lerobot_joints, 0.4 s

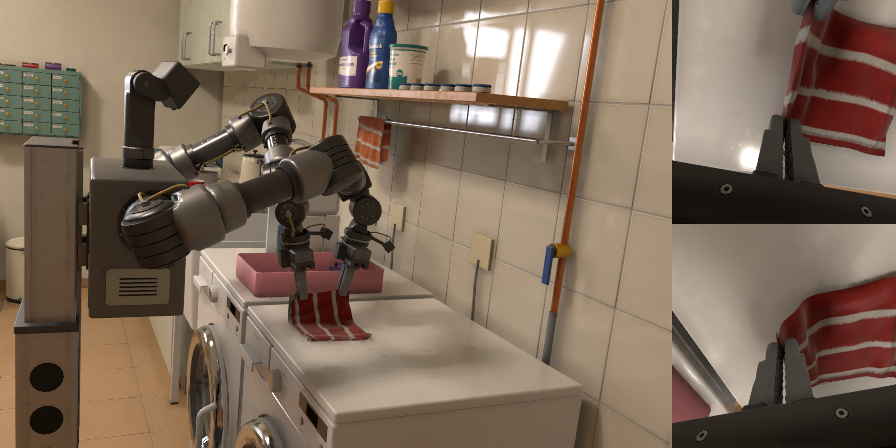R joints 112 -9 -118 67 -69 43 -14, 542 19 925, -17 4 -98, 1 -100 -5, 5. L joints 124 -2 -115 117 -57 10 27, 437 15 918, 19 0 -98, 1 -100 0, 4. Torso joints 636. Base. Camera -46 -1429 1375, 35 92 -18, 94 -34 8
{"right_j1.pos": 112.5, "right_j2.pos": -8.9, "right_j3.pos": -118.3, "right_j4.pos": 66.9, "right_j5.pos": -68.7, "right_j6.pos": 43.1, "right_j7.pos": -14.1, "right_grip.pos": 4, "left_j1.pos": 124.2, "left_j2.pos": -2.4, "left_j3.pos": -115.2, "left_j4.pos": 116.9, "left_j5.pos": -57.0, "left_j6.pos": 9.8, "left_j7.pos": 27.2, "left_grip.pos": 4, "t1.pos": 635.8, "forward.pos": 0.0, "left.pos": 0.0, "turn_left.pos": 0.0}

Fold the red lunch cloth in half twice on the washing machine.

{"right_j1.pos": 112.8, "right_j2.pos": -0.7, "right_j3.pos": -115.2, "right_j4.pos": 73.4, "right_j5.pos": -67.0, "right_j6.pos": 40.8, "right_j7.pos": -14.5, "right_grip.pos": 0, "left_j1.pos": 126.4, "left_j2.pos": -8.6, "left_j3.pos": -115.2, "left_j4.pos": 109.7, "left_j5.pos": -58.2, "left_j6.pos": 16.5, "left_j7.pos": 25.9, "left_grip.pos": 0, "t1.pos": 635.7, "forward.pos": 0.0, "left.pos": 0.0, "turn_left.pos": 0.0}
